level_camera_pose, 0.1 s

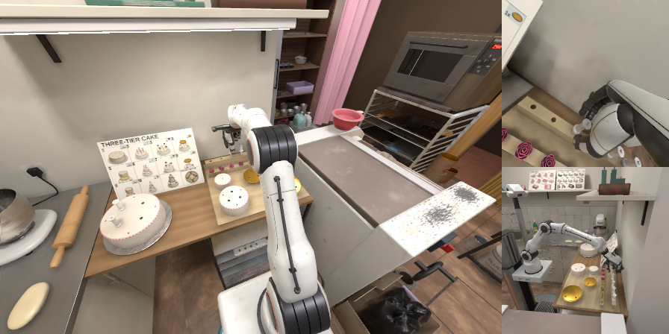R -121 573 816, 0 100 0, -35 0 94, 43, tips 21 34 177, 34 98 178, 9 99 178, -14 57 94, -31 55 85. Base. Camera 1599, 0 66 75, 100 0 0
R470643454500600500465500594043t500500500i500500500m500500500r500500500l500500500 B500500500

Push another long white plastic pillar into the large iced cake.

R470643454500600500465500594032t500506500i500494500m500495500r500500499l501500500
